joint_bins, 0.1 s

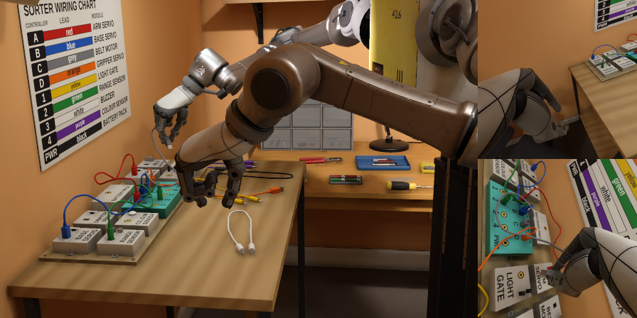R joints 15 76 -34 125 32 -55 30, 573 -425 142, 17 -31 -94, 91 41 3, 0, tips 17 41 133, 18 63 136, 7 49 68, -11 47 60. L joints 20 69 -7 117 85 -68 22, 577 363 243, -12 -33 -94, -94 34 0, 11, tips 15 -32 134, 17 -69 135, 7 -47 80, -11 -43 71. Torso joints 761. Base. Camera 703 1171 545, -19 -94 -28, -98 21 -4

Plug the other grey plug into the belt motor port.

134 119 123 121 112 108 135 0 128 128 128 128 128 128 128 128 128 128 128 128 128 128 128 128 128 128 128 25 128 128 128 128 128 128 128 128 128 128 128 128 128 128 128 128
